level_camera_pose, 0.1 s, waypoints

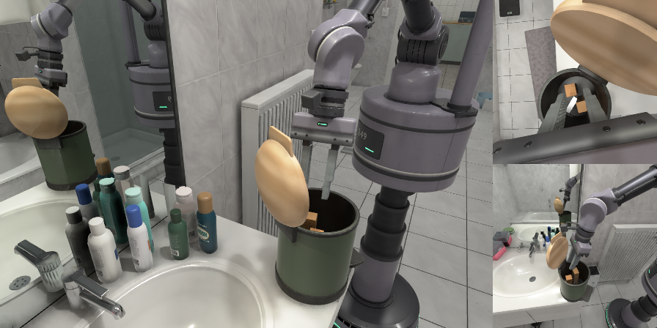R 130 341 535, -10 96 -25, -93 0 36, 32. Camera 586, 0 47 88, 100 0 0
R532585384490596475407500536032

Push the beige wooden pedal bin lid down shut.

R527572395491595470406501533024
